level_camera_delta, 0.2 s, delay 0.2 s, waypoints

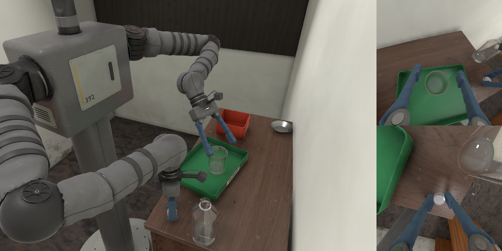R -50 678 530, 0 100 0, 11 0 -99, 29. L 117 562 715, 44 71 -55, -78 0 -62, 98. Camera 695, 0 55 83, 100 0 0

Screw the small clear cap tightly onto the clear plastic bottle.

R500470500500500501471 L480500470499499499500
